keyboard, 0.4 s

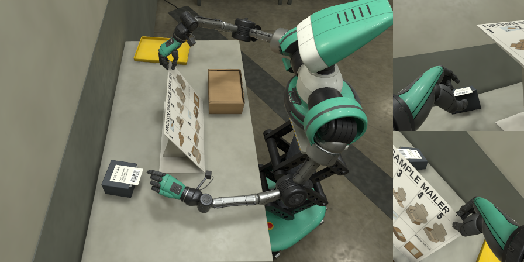R -115 955 1140, 6 100 0, -96 6 -27, 0, tips 16 38 124, 21 54 126, 4 51 124, -12 48 121, -27 51 109. L -161 1104 684, -69 45 56, 58 81 6, 30, tips 15 -16 124, 16 -79 125, 6 -44 74, -10 -41 66, -21 -40 60. Base. Camera 1208, 0 77 63, 100 0 0

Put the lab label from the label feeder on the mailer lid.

L> a24 f17 w4 x14 thumb 0 -3 0 index -1 9 0
